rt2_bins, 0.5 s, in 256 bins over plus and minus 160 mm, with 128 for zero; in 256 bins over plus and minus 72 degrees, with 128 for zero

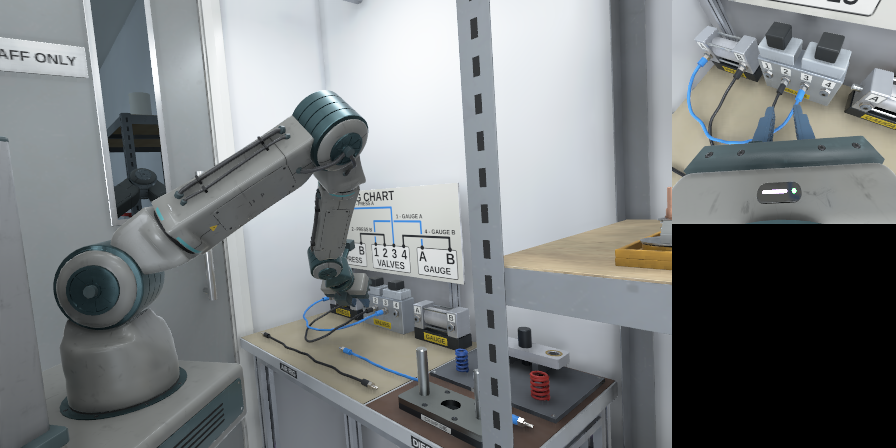R 618 -205 99, 76 -10 -64, -13 -99 0, 26. Base. Camera -398 -489 389, 95 31 -8, 30 -95 -8

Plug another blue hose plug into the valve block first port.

0 71 128 115 128 131 188 185 128 128 128
